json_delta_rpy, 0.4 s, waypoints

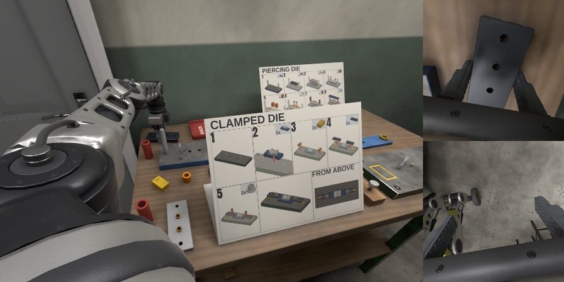R 305 -460 311, 0 0 -100, 0 -100 0, 110. L 334 720 14, 0 0 -100, 61 79 0, 56. Base. Head 52 36. Camera 94 69 462, 50 64 -58, 79 -62 0

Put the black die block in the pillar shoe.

{"right": {"position": {"x": 0.1, "y": 0.0, "z": 0.0}}, "left": {"position": {"x": 2.8, "y": -1.5, "z": 39.0}, "rotation": {"roll": 0.3, "pitch": -0.1, "yaw": 0.2}, "grip": 0.41}, "head": {"pan": -0.1, "tilt": 0.0}}
